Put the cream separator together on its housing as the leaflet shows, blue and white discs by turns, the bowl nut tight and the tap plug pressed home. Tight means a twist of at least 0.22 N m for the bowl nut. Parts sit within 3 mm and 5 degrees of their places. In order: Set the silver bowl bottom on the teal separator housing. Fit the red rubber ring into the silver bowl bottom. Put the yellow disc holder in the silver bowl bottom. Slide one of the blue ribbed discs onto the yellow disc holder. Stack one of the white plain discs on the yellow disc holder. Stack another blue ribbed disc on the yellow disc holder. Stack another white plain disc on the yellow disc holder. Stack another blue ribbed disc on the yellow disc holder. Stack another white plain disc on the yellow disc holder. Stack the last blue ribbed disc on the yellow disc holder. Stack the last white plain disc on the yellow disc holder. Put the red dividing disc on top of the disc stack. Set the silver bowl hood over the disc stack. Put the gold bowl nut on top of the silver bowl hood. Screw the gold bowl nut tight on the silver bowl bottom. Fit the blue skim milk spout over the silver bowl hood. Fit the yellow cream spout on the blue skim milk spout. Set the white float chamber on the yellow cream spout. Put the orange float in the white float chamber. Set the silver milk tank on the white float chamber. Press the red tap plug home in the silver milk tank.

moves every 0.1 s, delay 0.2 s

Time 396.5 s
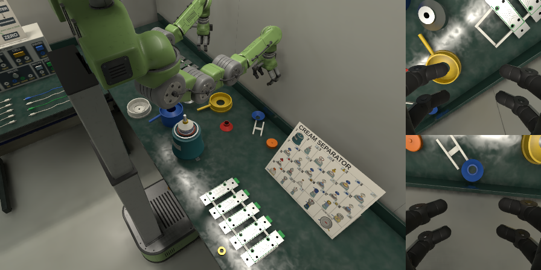C550 R578716518507600507435499576057t518464637i518536637m482536637r482464637e521656456 L500708583500600500514500599057t519537637i518463637m482463637r482536637e451663525

hold
hold
hold
R499501498e502499501 L499500499e502500501
R499505498e502503501 L499504499e502504501
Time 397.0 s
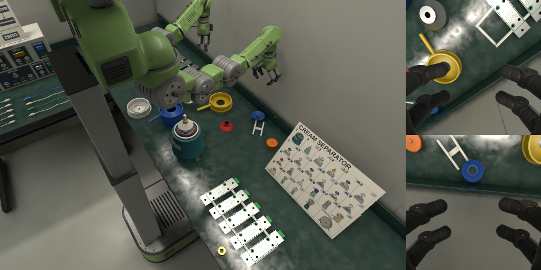C550 R578716517507600507435499576057t518464637i518536637m482536637r482464637e521656456 L500708582500600500514500599057t519537637i518463637m482463637r482536637e451663525

R499510498e502508501 L499509498e502510501
R499514498e502513501 L500514498e502515501
R498519497e501517501 L500519498e502520501
R499523497e501517500 L500523499e502522501
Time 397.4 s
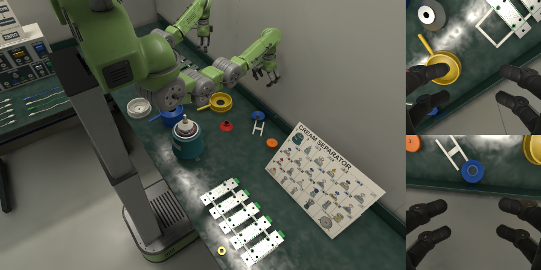C550 R578719518507600507435499576057t518464637i518536637m482536637r482464637e521659456 L500711583500600500514500599057t519537637i518463637m482463637r482536637e451665525

R499522498e502516501 L499521499e502520501
R499519498e502516501 L499519498e501519501
R498518498e501517501 L499519498e502519501
R498518497e501517501 L499518498e502519501
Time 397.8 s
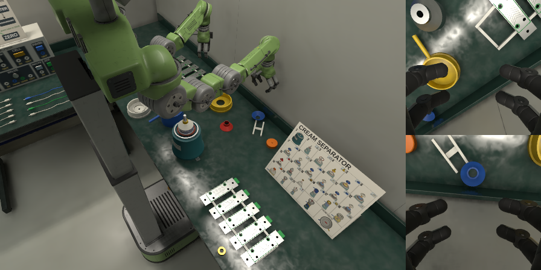C550 R578728518507600507435499576057t518464637i518536637m482536637r482464637e521666456 L500720583500600500514500599057t519537637i518463637m482463637r482536637e451673525

R499517498e502516501 L499517498e502518501
R499517498e502516501 L500517498e502519501
R499518498e502516501 L500518498e502519501
R499519497e501516501 L500518499e502518501
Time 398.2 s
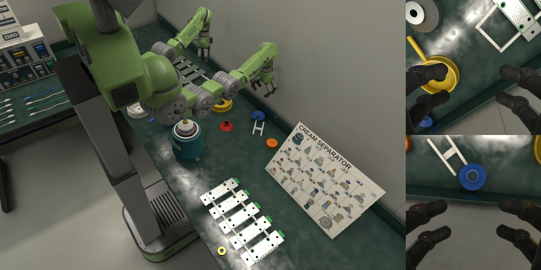C550 R578736518507600507435499576057t518464637i518536637m482536637r482464637e521674456 L500728583500600500514500599057t519537637i518463637m482463637r482536637e451681525

R499517498e502515501 L499517499e502517501
R499516498e502516501 L499517498e502518501
R498518498e501518501 L499518498e502520501
R498520497e501518501 L499519498e502520501
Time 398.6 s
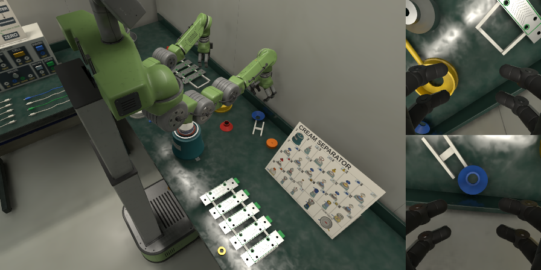C550 R578744518507600507435499576057t518464637i518536637m482536637r482464637e521682456 L500736583500600500514500599057t519537637i518463637m482463637r482536637e451689525

R499517498e502516501 L499517499e502518501
R499517498e502516501 L499518499e502518501
R499518498e502516501 L500518498e502518501
R499518498e502516501 L500517498e502518501
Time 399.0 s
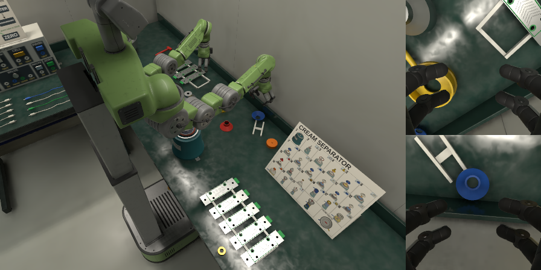C550 R578752518507600507435499576057t518464637i518536637m482536637r482464637e521690456 L500744583500600500514500599057t519537637i518463637m482463637r482536637e451697525

R499518498e502517501 L499518498e502519501
R499518498e501517500 L499518499e502520501
R499518498e501517500 L499518499e502519501
R499518498e501517501 L500518499e502519501
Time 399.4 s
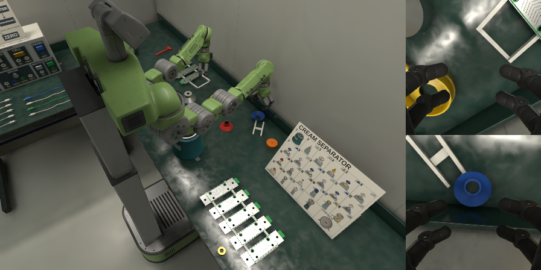C550 R578760517507600507435499576057t518464637i518536637m482536637r482464637e521698456 L500752582500600500514500599057t519537637i518463637m482463637r482536637e451705525

R499519498e501517501 L500519498e502520501
R499517498e501517501 L500517498e502518501
R499513498e501515501 L499512498e502515501
R499507498e501510500 L499506499e502510501
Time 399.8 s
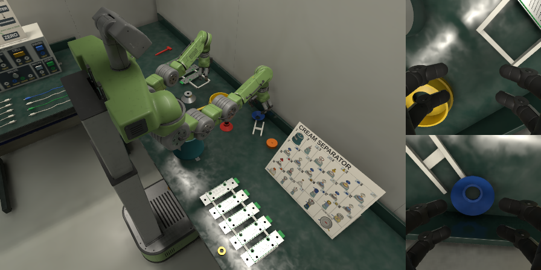C550 R578768518507600507435499576057t518464637i518536637m482536637r482464637e521706456 L500760583500600500514500599057t519537637i518463637m482463637r482536637e451713525

L499501499
hold
hold
hold
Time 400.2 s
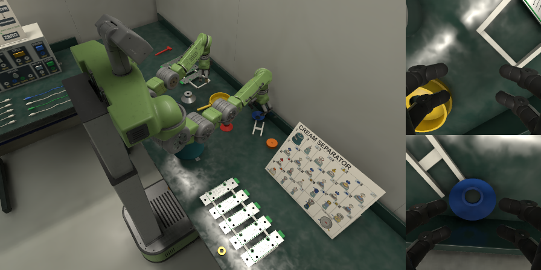C550 R578771518507600507435499576057t518464637i518536637m482536637r482464637e521711456 L500762583500600500514500599057t519537637i518463637m482463637r482536637e451718525

hold
R499504498t500498502i500502502m500502502r500498502
R499508498
R499510498
R499509499501500500500
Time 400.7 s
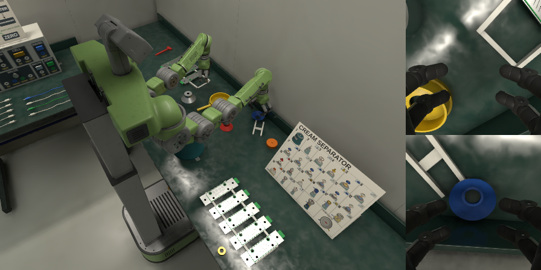C550 R578771518507600507435499576058t519463637i518537638m482537638r482463638e521711456 L500762583500600500514500599057t519537637i518463637m482463637r482536637e451718525

R499510498
R499510497
R499507498
R499505498
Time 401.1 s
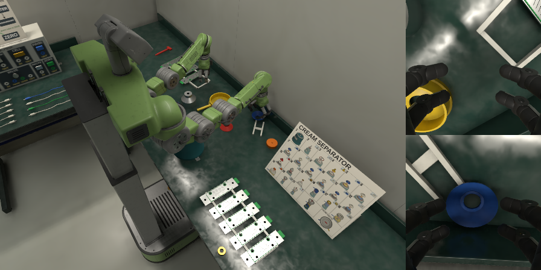C550 R578776518507600507436499576061t519462639i518538639m482538639r482462639e521712456 L500762583500600500514500599057t519537637i518463637m482463637r482536637e451718525

R500504498
R500504498
R499503498
R499503498
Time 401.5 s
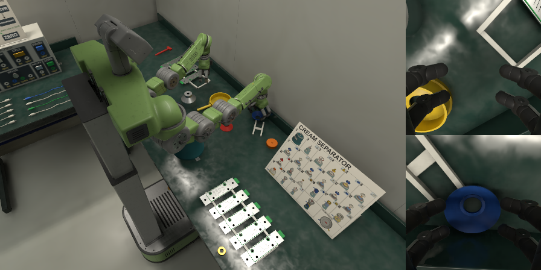C550 R578779518507600507435499576061t519462639i518538639m482538639r482462639e521713456 L500762583500600500514500599057t519537637i518463637m482463637r482536637e451718525

R499503498
R499503498
hold
hold
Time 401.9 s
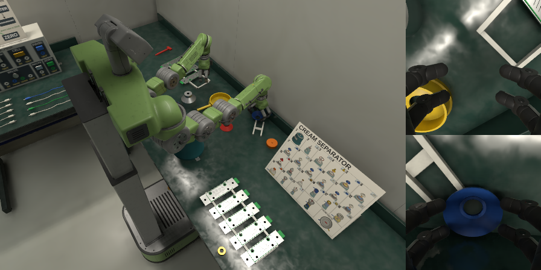C550 R578781518507600507435499576061t519462639i518538639m482538639r482462639e521712456 L500762583500600500514500599057t519537637i518463637m482463637r482536637e451718525

hold
Rt500504495i500495493m500495493r500505493
Rt500506493
Rt500504496i500499500m500499500r500501500
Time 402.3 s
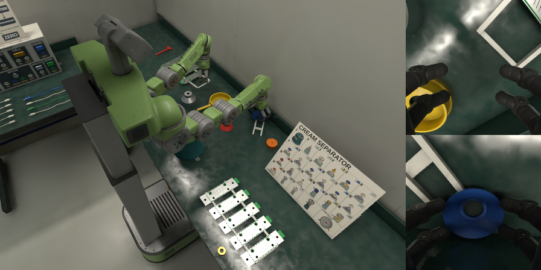C550 R578781518507600507435499576061t519462639i518538639m482538639r482462639e521712456 L500762583500600500514500599057t519537637i518463637m482463637r482536637e451718525

Rt500502502i500496503m500496503r500505503
Rt500504502i500491502m500491502r500508502
Rt500504502r500508500
Rt500505500
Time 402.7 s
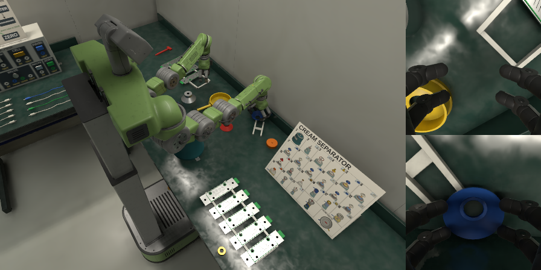C550 R578781518507600507435499576056t519465636i518537637m482537637r482464637e521712456 L500762583500600500514500599057t519537637i518463637m482463637r482536637e451718525

hold
hold
R499499497
R498497497
R498496497
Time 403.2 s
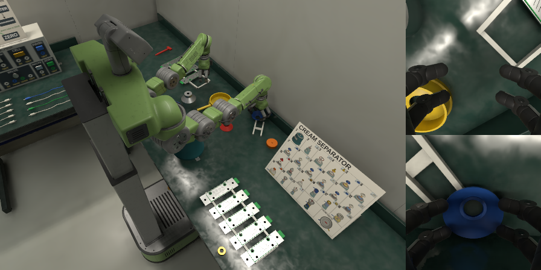C550 R578781518507600507435499576055t519465637i518536638m482536638r482464638e521712456 L500762583500600500514500599057t519537637i518463637m482463637r482536637e451718525

R499495498
R499495498
R498495498
hold
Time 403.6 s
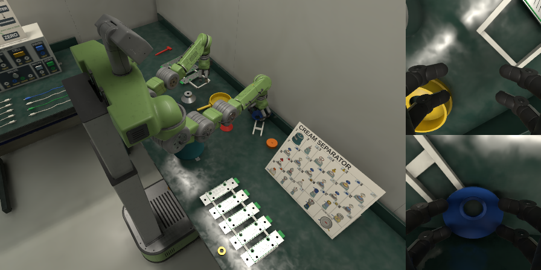C550 R578780517507600507435499576055t519465638i518536638m482536638r482464638e521713456 L500762583500600500514500599057t519537637i518463637m482463637r482536637e451718525

hold
hold
R498495497
R497491495
R495490494
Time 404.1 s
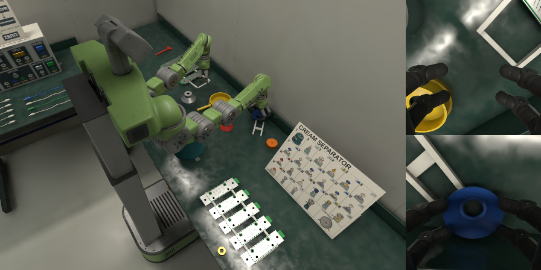C550 R578779517507600507435499576055t519465638i518536638m482536638r482464638e521713456 L500762583500600500514500599057t519537637i518463637m482463637r482536637e451718525

R493491492
R491494487
R489496482500499500500
R487498478
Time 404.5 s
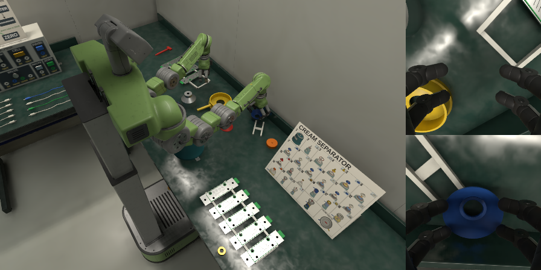C550 R576775515507599507435499576055t519465638i518536638m482536638r482464638e519717454 L500762583500600500514500599057t519537637i518463637m482463637r482536637e451718525

R486498476501499500500
R485499475
R486500475500499500500
R487500475500499500500
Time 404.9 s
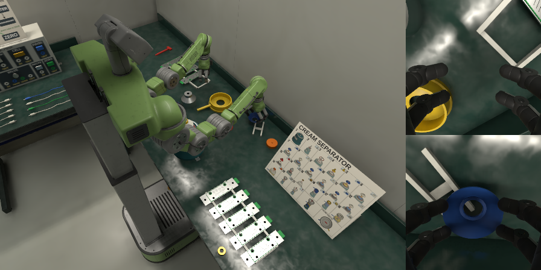C550 R571775507508599509434498575055t519465638i518536638m482536638r482464638e514727447 L500762583500600500514500599057t519537637i518463637m482463637r482536637e451718525

R487500476500499500500
R488499478500499500500
R490499482
R494500489
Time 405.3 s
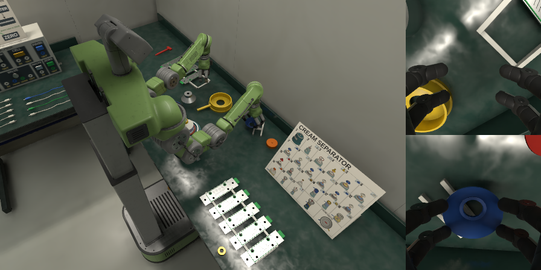C550 R565775497508599510433498575055t519465638i518536638m482536638r482464638e509735440 L500762582500600500514500599057t519537637i518463637m482463637r482536637e451718525

hold
hold
R500499499
hold
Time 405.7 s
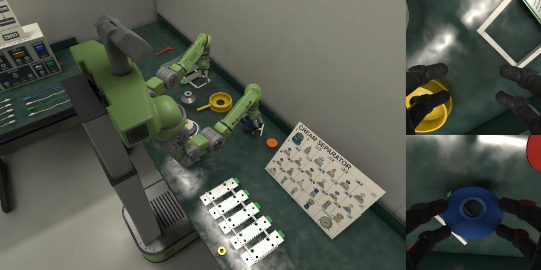C550 R563775494508599510433498574055t519465638i518536638m482536638r482464638e506737436 L500762582500600500514500599057t519537637i518463637m482463637r482536637e451718525

R499496498e500494500 L499496498
R499492499 L499492499
R500486499e501485501 L500486499e502487501
R499482499e501481501 L499482499e502483501
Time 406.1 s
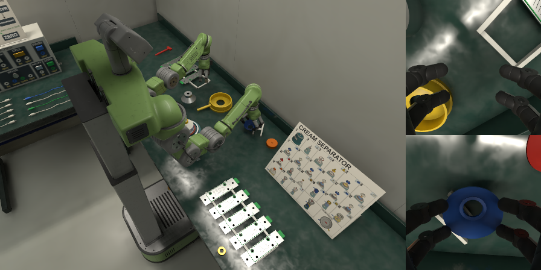C550 R563774493508599509433498574055t519465638i518536638m482536638r482464638e506736436 L500762582500600500514500599057t519537637i518463637m482463637r482536637e451717525

R500475499e501474500 L500475499e501475500
R499473498e501473501 L499473498e501473501
R499469498e502471501 L499468498e502471501
R499471499e502473501 L499469499e502473501
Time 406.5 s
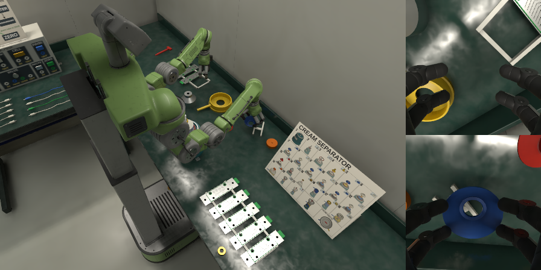C550 R564765494508599509433498574055t519465638i518536638m482536638r482464638e506729436 L500754583500600500514500599057t519537637i518463637m482463637r482536637e451710525

R500474499e502475502 L499474499e502475501
R500475499e502476502 L499476499e502476501
R500475499e501476501 L500475499e502476501
R499476499e501476501 L500475498e502477501
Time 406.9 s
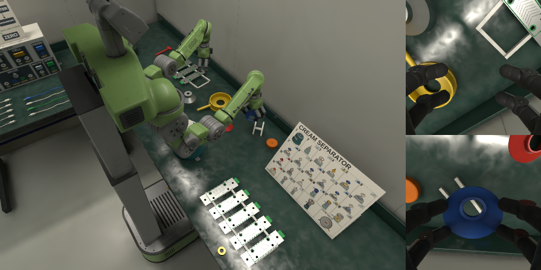C550 R564754493508599509433498574055t519465638i518536638m482536638r482464638e506718436 L500742583500600500514500599057t519537637i518463637m482463637r482536637e451699526

R499476499e501476501 L499476498e501477500
R499476498e501476501 L499477498e501477501
R499476498e501476501 L499477499e501477501
R499478499e501477501 L499477499e501477501
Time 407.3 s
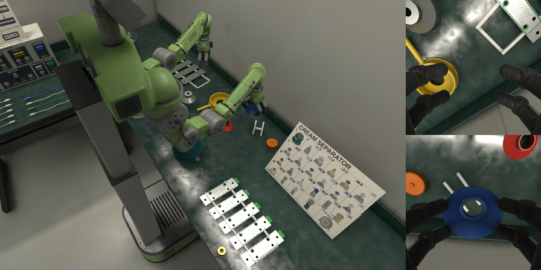C550 R564744494508599509433498574055t519465638i518536638m482536638r482464638e506708436 L500732583500600500514500599057t519537637i518463637m482463637r482536637e451689525

R500477499e501477501 L499476499e501476501
R500476499e501476501 L499476498e502477501
R499476498e501476501 L500476498e502477501
R499476499e501476501 L500475498e502476501
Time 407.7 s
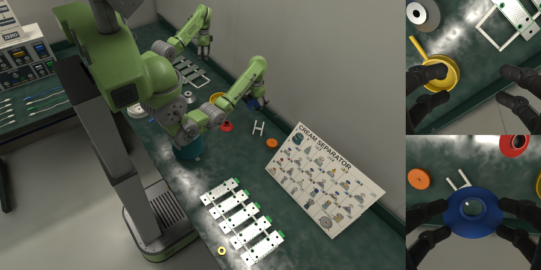C550 R564735494508599509433498574055t519465638i518536638m482536638r482464638e506699436 L500723583500600500514500599057t519537637i518463637m482463637r482536637e451679525

R499476499e501477501 L499476499e502476501
R500478499e501478501 L499478499e501478501
R499482498e501480500 L499482499e501481501
R499487498e500483500 L499486498e501485500
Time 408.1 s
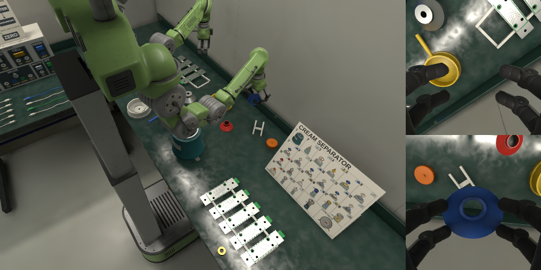C550 R563725494508599509433498574055t519465638i518536638m482536638r482464638e506689436 L500713583500600500514500599057t519537637i518463637m482463637r482536637e451670525

R499492498 L499492498
hold
R500499499
hold
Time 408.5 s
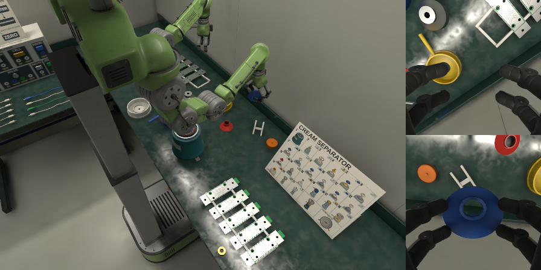C550 R563721493508599509433498574055t519465638i518536638m482536638r482464638e506682436 L500709582500600500514500599057t519537637i518463637m482463637r482536637e451664525

hold
hold
R505506494501499494500
R511513490503499488500
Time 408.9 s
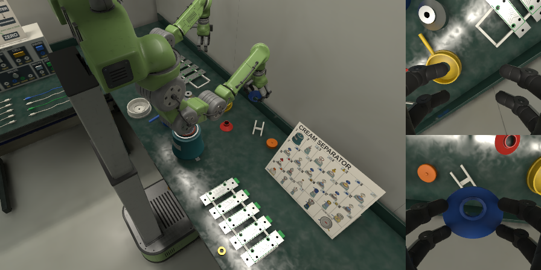C550 R564721494508599509433498574055t519465638i518536638m482536638r482464638e506682436 L500709583500600500514500599057t519537637i518463637m482463637r482536637e451664525

R514516488504499485500
R514513489504498485500
R513511490503497485500
R512509490502496485500
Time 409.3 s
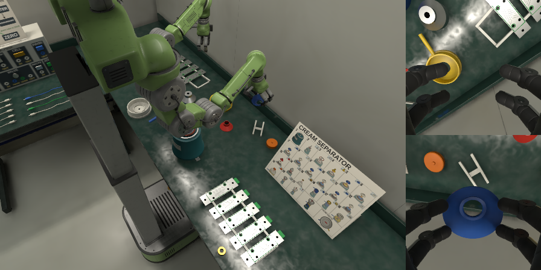C550 R569726491523596513432506573055t519465638i518535638m482535638r482464638e502689432 L500709582500600500514500599057t519537637i518463637m482463637r482536637e451664525

R511508490501495485500
R511506491501494486500
R511506491500494486500
R511505490500494485500
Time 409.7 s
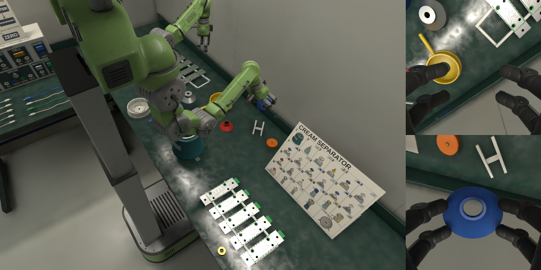C550 R575730487541589518430518569055t519465638i518535638m482535638r482464638e496696425 L500709582500600500514500599057t519537637i518463637m482463637r482536637e451664525

R511503490499494485500
R511501491498494486500
R510500493497493487500
R510500493497493487500
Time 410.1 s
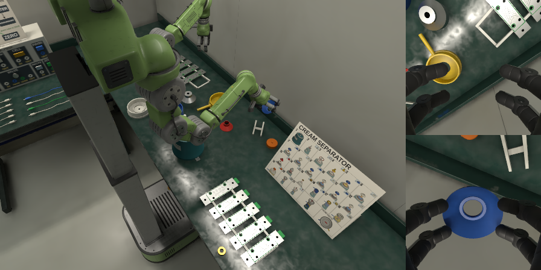C550 R580731484556580521429533563055t519465638i518535638m482535638r482464638e490701420 L500709582500600500514500599057t519537637i518463637m482463637r482536637e451664525

R511499493497493486500
R511497494496494486500i500496499m501493497r500503499
R510496495495494487500
R509495496494493487500
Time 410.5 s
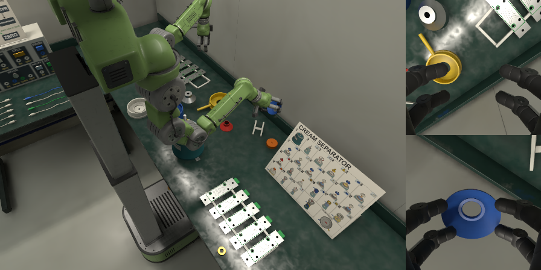C550 R585731482568569524431549553052t519464638i518532637m482534638r482471637e487704416 L500709582500600500514500599057t519537637i518463637m482463637r482536637e451664525

R509494496493493487500
R509492497493493488500t500507498i500499500
R508491497493494488500
R508491497492494488500
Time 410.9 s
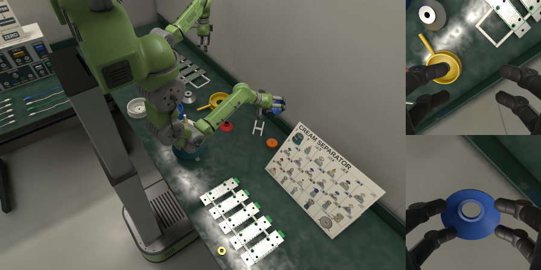C550 R590729480577558525437566542053t519463638i518531637m482534637r482472636e484705413 L500708582500600500514500599057t519537637i518463637m482463637r482536637e451664525

R507492497492494489500
R506492497492495489500
R505492497492495489500
R505490497492495489500
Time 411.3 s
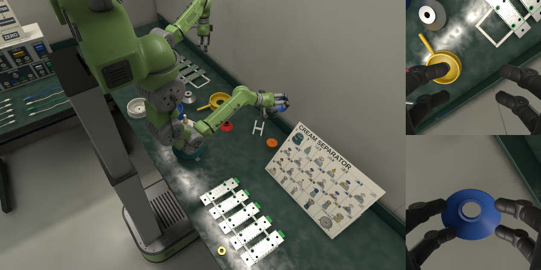C550 R593725480583548527445579528052t519463638i518532637m482534637r482472636e483706412 L500709582500600500514500599057t519537637i518463637m482463637r482536637e451664525

R505490497491495488500
R504490497491496488500
R504491497491496489500
R504490497491496489500
